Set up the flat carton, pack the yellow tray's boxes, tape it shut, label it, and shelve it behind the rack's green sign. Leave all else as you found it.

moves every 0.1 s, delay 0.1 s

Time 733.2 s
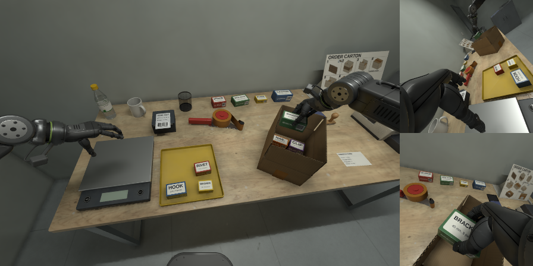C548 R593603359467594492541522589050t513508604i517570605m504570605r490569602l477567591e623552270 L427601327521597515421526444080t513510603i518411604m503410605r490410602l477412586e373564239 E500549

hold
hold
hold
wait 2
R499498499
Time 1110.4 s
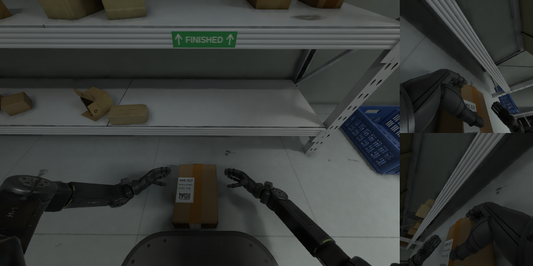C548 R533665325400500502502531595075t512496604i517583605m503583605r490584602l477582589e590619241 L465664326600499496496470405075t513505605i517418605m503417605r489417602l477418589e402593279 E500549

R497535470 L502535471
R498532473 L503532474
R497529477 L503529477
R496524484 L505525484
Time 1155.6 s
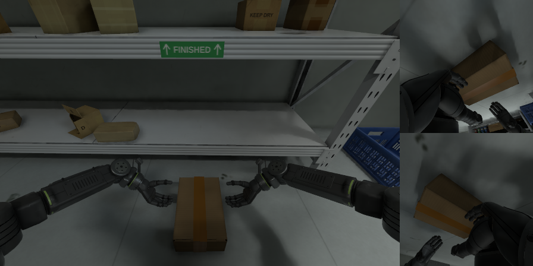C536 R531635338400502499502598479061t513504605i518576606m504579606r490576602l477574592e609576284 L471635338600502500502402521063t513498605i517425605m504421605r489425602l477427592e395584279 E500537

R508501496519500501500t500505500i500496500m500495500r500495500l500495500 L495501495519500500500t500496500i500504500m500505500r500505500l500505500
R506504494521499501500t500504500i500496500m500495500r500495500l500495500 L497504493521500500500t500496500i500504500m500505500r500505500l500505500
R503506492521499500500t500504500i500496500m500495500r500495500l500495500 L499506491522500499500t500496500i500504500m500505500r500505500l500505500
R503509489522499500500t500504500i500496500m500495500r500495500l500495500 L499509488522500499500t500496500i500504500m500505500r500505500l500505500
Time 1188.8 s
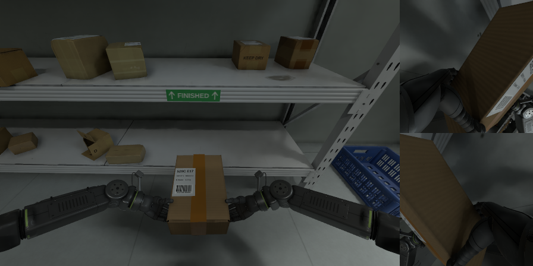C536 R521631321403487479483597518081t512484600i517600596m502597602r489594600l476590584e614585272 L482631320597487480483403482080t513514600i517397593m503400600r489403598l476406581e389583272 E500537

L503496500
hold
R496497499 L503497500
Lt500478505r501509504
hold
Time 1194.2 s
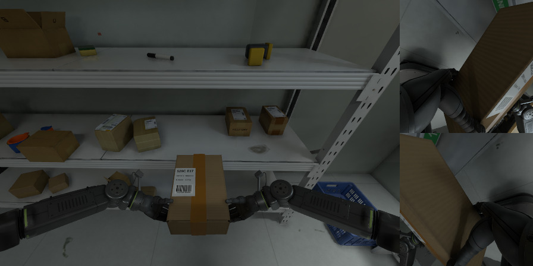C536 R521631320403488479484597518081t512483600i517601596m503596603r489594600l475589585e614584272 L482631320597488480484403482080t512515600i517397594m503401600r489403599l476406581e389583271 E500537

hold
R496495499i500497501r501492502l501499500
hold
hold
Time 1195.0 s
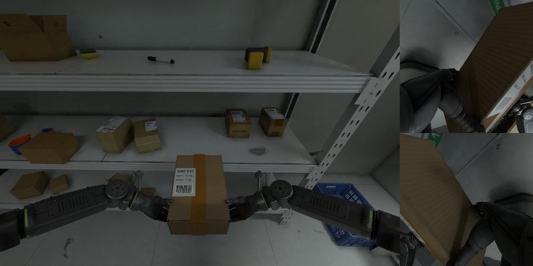C536 R521631321403488479484597518081t512483600i517600596m503596603r489594601l476588586e614585275 L482630321597488480484403482080t512515600i517397594m503401600r489403599l476406581e389583274 E500537

L503499502 B543503500
B550503500
B554504500
Rr501491503 B554504500
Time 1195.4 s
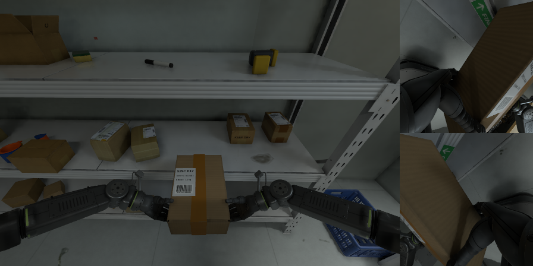C536 R521631321403487479484597517081t512483600i517600596m503596603r489594600l476588586e613585275 L482631320597488481484403482080t512515600i517397594m503401600r489403599l476406581e389583275 E500537

B551503500
B543502500
Rr500492502l500499500 L504496497500500499500 B533502500
R497496496500500501500 B521502500
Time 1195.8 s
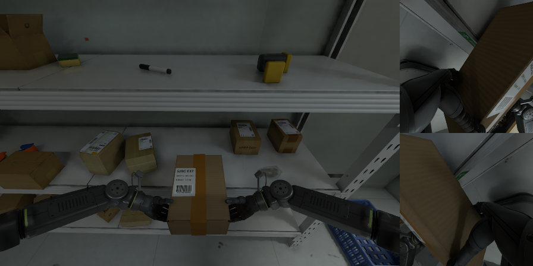C536 R521631320403488479484597517081t512483600i517600596m503596603r489594601l476588586e614584272 L482631320597488481484403482080t512515600i517397594m503401600r489403599l476406581e389583272 E500537

R496495496 B509501500
R496496497
Rr501491503 Lt500477505i501504502r501507503
hold
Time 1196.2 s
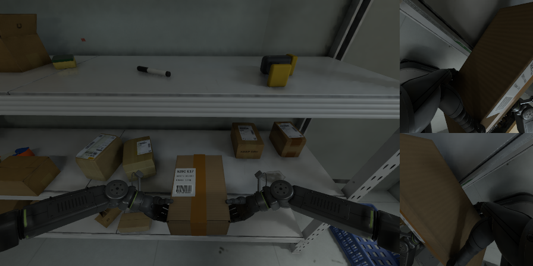C536 R521631320403488479484597518081t512483600i517600596m503596603r489594600l476588586e614585272 L482630320597487481484403482080t512515600i517397594m503401600r489403599l476406581e389583271 E500537

hold
Rr501492502
hold
hold
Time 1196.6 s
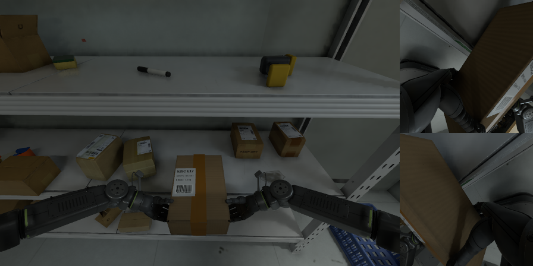C536 R521631320403488479484597517081t512483600i517600596m503596603r489594601l476588586e614585272 L482630320597487481484403483080t512515600i517397594m503401600r489403599l476406581e389583271 E500537

R496497503 L503497504
R496497508499500501500 L503498510
R496498515i501498501r501491503 L504499517499500499500
R496498518499501501500 L505499521
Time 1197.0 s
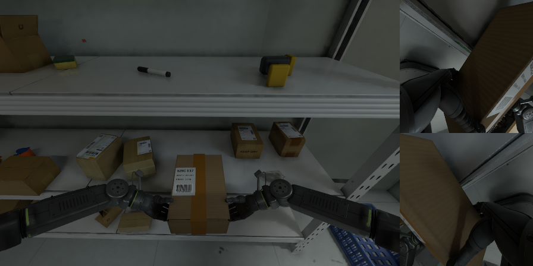C536 R521631322403487479484597517081t512483600i517600596m503596603r489594600l476588586e613585273 L481631322597487481484403483080t512515600i517397594m503401600r489403599l476406581e391584273 E500537

R496499519499501501500 L505500522499500499500
R495499518499501501500r501492502 L504500519
R495500515t499525505i501497502m501480503r501489503l500499500 L504501515499501499500
R494502513 L504502512
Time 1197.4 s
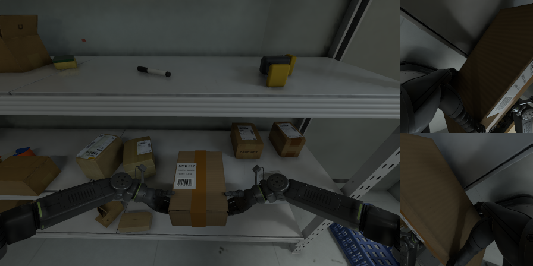C536 R521632328403487480484597516081t512483600i517600596m503596603r489594601l476588586e609586276 L482632329597487480483403484080t512515600i517397594m503401600r489403599l476406581e394585277 E500537

R494504510 L504504509
R494506507 L505506507
R494506503 L505506504
R494506500499501501500 L505505501
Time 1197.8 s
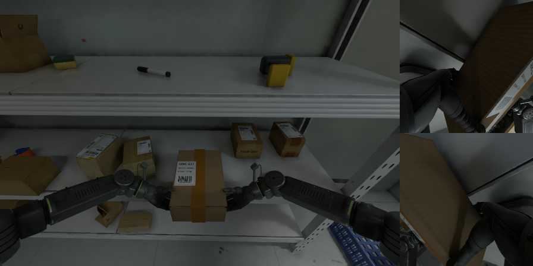C536 R521634332403487480484597516081t513483600i517600596m503596603r489593601l476588586e607588278 L481634332597486479483403485080t512515600i517397594m503401600r489403599l476406581e397587278 E500537

R494504499 L505503499
R494504499 L506503499
R495503499 L506502499
R495502498 L506502499
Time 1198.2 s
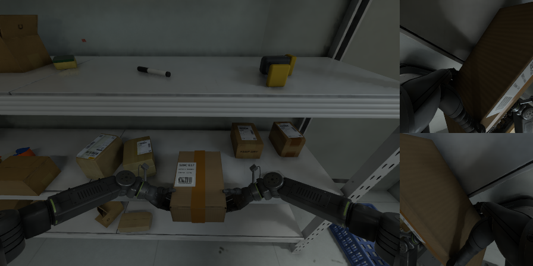C536 R521637332403487481484598515081t512483600i517600596m503596603r489593601l476588586e606590278 L481636333597487480483403485080t512515600i517397593m503401600r489403599l476406581e398588279 E500537

R495501498 L506500498
R495500498 L505499498
L505499498
L505499498500500499500
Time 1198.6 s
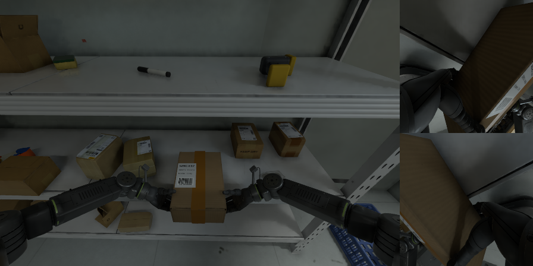C536 R521638332403487481484597516081t511483600i518600597m503596603r490593601l476588586e606590278 L482637333597487480484403485080t511515600i518397594m503401600r489403599l476406581e398589279 E500537

hold
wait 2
Rt501513504i500499501m500491502r500494502
Rt501500500i500500501m500500501r500500501l500500501 Lt503477505i499503502r500508502
Rt500499499i500501499m500501499r500501499l500501500
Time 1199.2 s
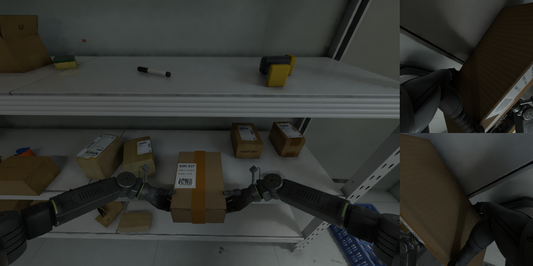C536 R521638332403487481484597516081t510482599i518601596m503596603r490594601l476589585e606590278 L482637333597487480484403484080t510515600i518397594m503401600r489403599l476406581e398589279 E500537

Rt500498499i500501499m500501499r500501499l500501499
Rt498499499i500502498m500502498r500502498l500501499 Lt505477505r500510504
Rt499498499i500503498m500502498r500502498l500502499 Lr500511504
Rt505492494i500506496m500510492r500509493l499511491
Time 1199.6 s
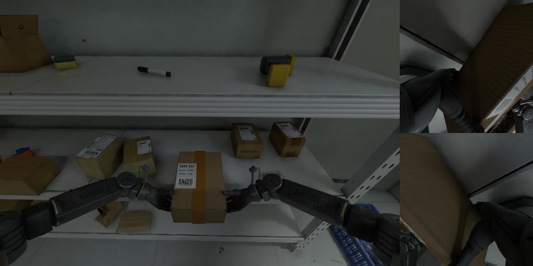C536 R520638332403487481484598515081t509479598i518603594m503599601r489597599l476591584e606590278 L482637333597487480484403484080t511515600i517397594m503401600r489403599l476406581e398589279 E500537

R498499499500500501500t502488487i500506496m500509492r500513491l497518481 Lt506477505r500509503
Rt502490489m500508492r500511492l498516482
Rt500496495m500506495r500508494l499507492
Ri500501499
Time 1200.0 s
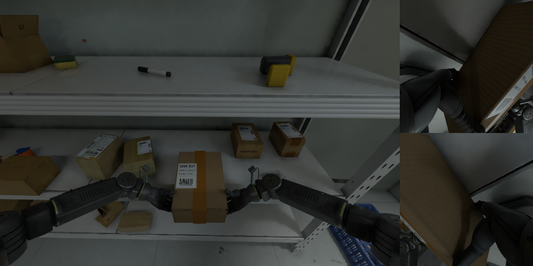C536 R520638332403486480483597515081t511469588i518609591m503609592r489609590l473608566e605591279 L482637333597487480484403483080t512515600i517397594m503401600r489403599l476406581e398589279 E500537

R500499499i500501499m500502498l501498503
hold
hold
R502499499
R506499498
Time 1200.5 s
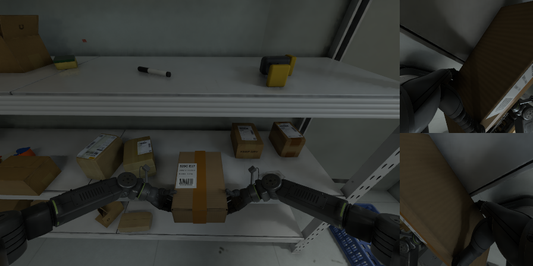C536 R520638332403486481483597515081t512469588i518610590m503611591r489611588l474606569e605591279 L482637333597487480484403483080t512515600i517397594m503401600r489403599l476406581e398589279 E500537

R510499497
R514499496
R517499495
R519499494
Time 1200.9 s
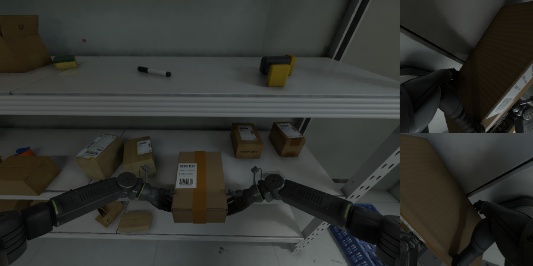C536 R524638331403486481483597515081t512469588i518610590m503611590r489611588l474606569e608590277 L482637333597487480484403483080t512515600i517397594m503401600r489403599l476406581e398589279 E500537

R519499494
R519500494
R517500495 Lt506477505m500516504
R514500497
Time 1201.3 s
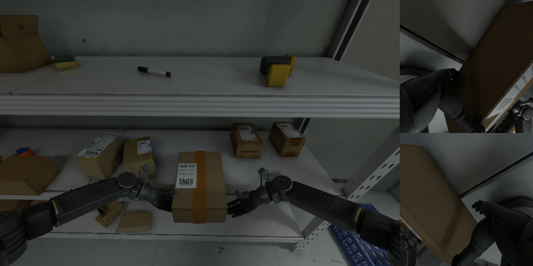C536 R530638330403486481483597515081t512469588i518610590m503611590r489611588l474606569e610589274 L482637333597487480484403483080t512515600i517397594m503401600r489403599l476406581e398589279 E500537

R510500498
L502498500
hold
hold
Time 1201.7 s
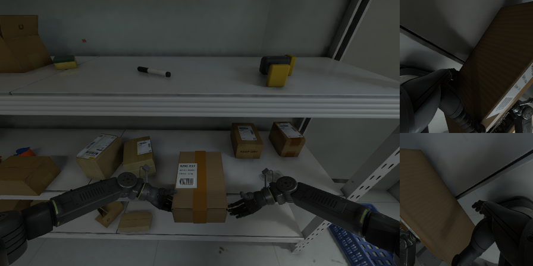C536 R532638329403486481483597515081t512469588i518610590m503611590r489611588l474606569e611589273 L483637333597487480484403483080t513515600i517397594m503401601r489403599l476406581e398589279 E500537

hold
hold
hold
R500499498
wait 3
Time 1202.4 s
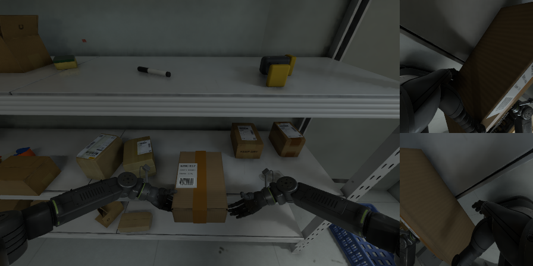C536 R532638329403486481483597515081t512469588i518610590m503611590r489611588l474606569e611589273 L483637333597487480484403483080t513515600i517397594m503401601r489403599l476406581e398589279 E500537

hold
R499499488498502500500t500505505i500495504m500495504r500494504l501496505e506495496
R498499476495504500500
R497499461491508500500m500496504r500494504l501496505
R496499453489510500500i500496504m500496504r500496504l501495505
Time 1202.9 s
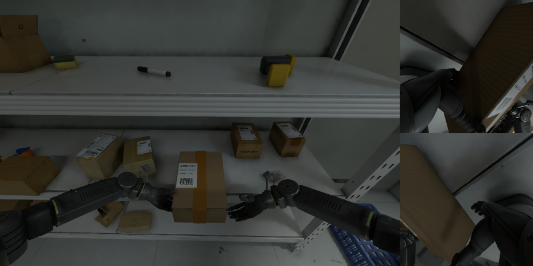C536 R531638323402486485484598511081t512473593i518605593m503606594r489606592l475602574e615586269 L483637333597487480484403483080t513515600i517397594m503401601r489403599l476406581e398589279 E500537

R496499453487511500500t500501501i500496503m500496504r500496503l501495505
R495499458486512501500t500501501i500495504m500495504r500496503 Lt504476505i500502501m499516503l500501500
R491498468485513501500t500502502i500494504m500494504r500494504l501496504
R484498476485513501500t500504502m500494503l500496504
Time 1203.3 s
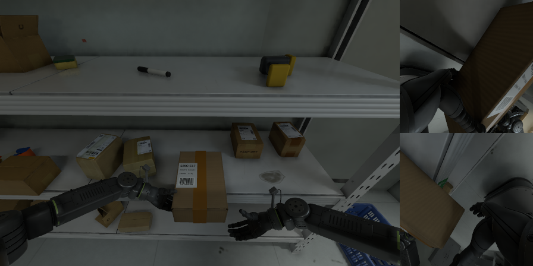C536 R529637310401484501484599498081t512475595i518600598m503601599r489601596l476597579e621583261 L483637333597487480484403483080t513515600i517397594m503401601r489403599l477407582e398589279 E500537

R473497484484514500500t500504503i500494504m500494504r500495503l500495504
R464497489484514500500t500505503i500494503m500495503r500495503l500496503
R458497492484514500500t500505503i500494503m500495503r500495503l500496503e488497528
R457496494484514500500i500494503m500494503r500496503l500494504
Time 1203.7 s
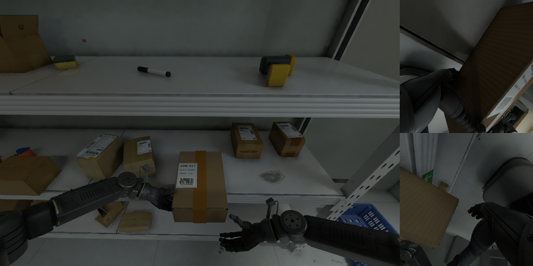C536 R519637306403486520483597483081t512480598i518593602m503594603r489595600l476592583e619583264 L483637333597487480484403483080t513515600i517397594m503401601r489403599l477408583e398589279 E500537

R461496497487511500500t500504502m500495502r500495502
R467497499491508500500t500503502i500497502m500495501r500495502l500495503
R472498503494505500500t500504503i500497502m500495501r500494501
R476500505496504500500t500504502i500496501m500495500 Lt503476505m500516503r500510503l499498499
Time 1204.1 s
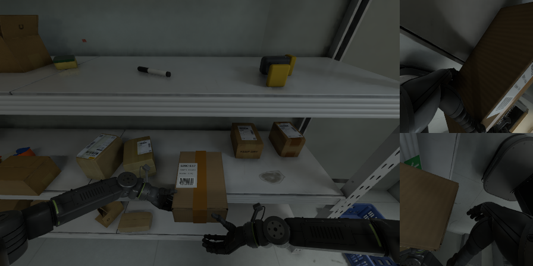C536 R507636306406489532480594473081t512485601i518589604m503588605r490589602l476586587e613580277 L483637333597487480484403483080t513515600i517397594m503401601r489403599l477408582e398589279 E500537

R481500506497503499500t500506503i500496501m500494500r500495500
R486499505497502499500t500507503i500496501m500495500r500495500
Rt500505502i500493500m500494500r500495500
Rt500504501i500494500m500495500r500495500l500503498
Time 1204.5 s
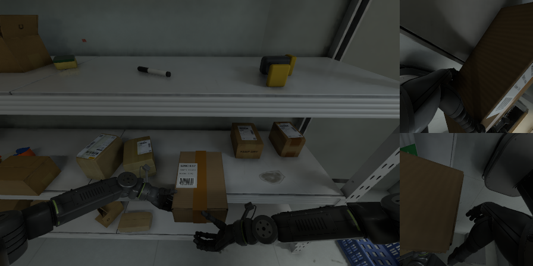C536 R502636308407491535480593470078t512491604i518583606m503581605r490583602l476585587e608577285 L483637333597487480484403483080t512515600i517397594m503401601r489403599l476406581e398589279 E500537

Rt500505501i500496500m500495500r500495500
Rt500505500i500495500m500495500r500495500l500503498
Rt500505500i500495500m500495500r500495500l500503498
Rt500504500m500495500r500495500
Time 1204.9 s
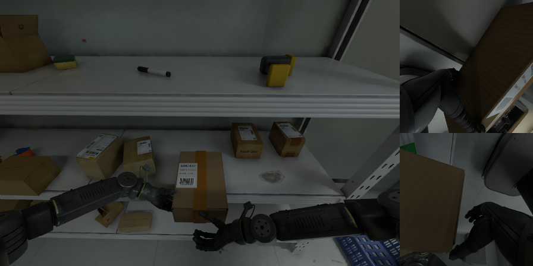C536 R502636308407491535480593470066t513497605i518576605m503575605r490577602l476588585e607576285 L483637333597487480484403483080t513515600i517397594m503401601r489403599l476406581e398589279 E500537

Rt500505500i500495500m500495500r500495500l500502499
Rt500505500i500495500m500495500r500495500
Ri500495500m500495500r500495500
Rt500504500i500495500m500495500r500495500
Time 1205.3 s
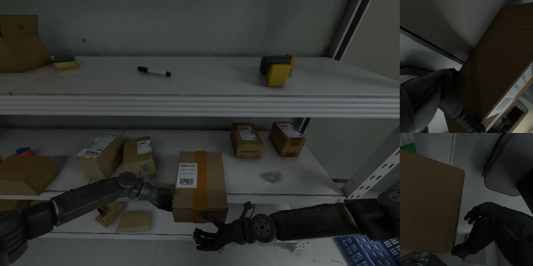C536 R502636308407491535480593470054t513503605i518570605m503569605r490571602l476591584e607576285 L483637333597487480483403483080t513515600i517397594m503401601r489403599l476406581e398589279 E500537

Rt500505500i500495500m500495500r500495500
Ri500495500m500495500r500495500
Rt500504500i500495500m500495500r500495500
Rt500504500i500495500m500495500r500495500
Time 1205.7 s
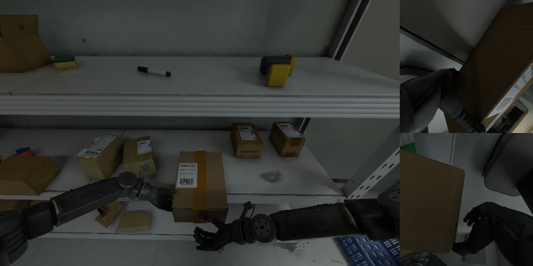C536 R502636308407491535480593470044t513507605i518565605m503563605r490565602l476590584e607576285 L483637333597487480483403483080t513515600i517397594m503401601r489403599l476406581e398589279 E500537

Rt500504500i500495500m500495500r500495500
Rt500504500i500495500m500495500r500495500 Lt502477505i501502502m501516503r500511504
Rt500504500i500495500m500495500r500495500
Rt500504500i500495500m500495500r500495500
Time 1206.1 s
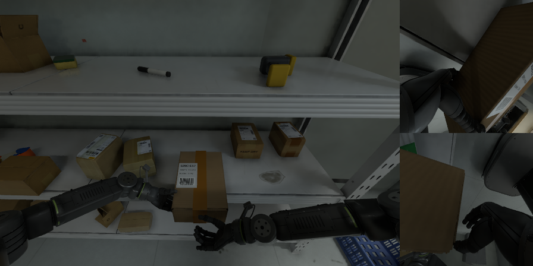C536 R502636308407491535480593470033t513512605i517558605m503557605r490559602l476590584e607576285 L483637333597487480484403483080t512515600i518396594m503401601r489403599l476406581e398589279 E500537

Rt500504500i500495500m500495500r500495500 Li500503502r500510503
Rt500504500i500495500m500495500r500495500
Rt500504500i500495500m500495500r500495500
Rt500504500i500495500m500495500r500495500
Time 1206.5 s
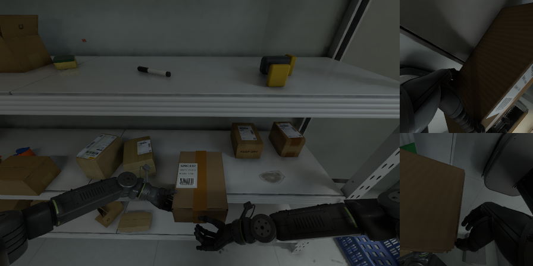C536 R502636308407491535480593470023t513516605i517553605m503551605r490553602l476590584e607576285 L483637333597487480484403484080t512515600i518396594m503401601r489403598l476406581e398589279 E500537

Rt500505500i500495500m500495500r500495500
Rt500505500i500495500m500495500r500495500 Lt504477505m500516503r500511504
Rt500505500i500494500m500495500r500495500
Rt500505500i500494500m500495500r500495500
